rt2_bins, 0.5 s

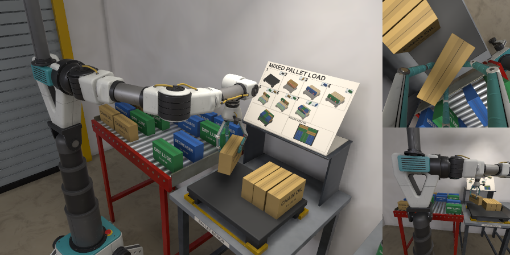R 451 -571 982, -1 -1 -100, -30 95 -1, 77, tips 0 -40 203, 41 23 199, -41 23 200. Base. Camera -514 -1198 1674, 67 59 -46, 66 -75 0

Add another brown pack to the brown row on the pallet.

0 138 87 105 126 128 63 164 128 128 128 128 128 128 128 128 128 128 128 128
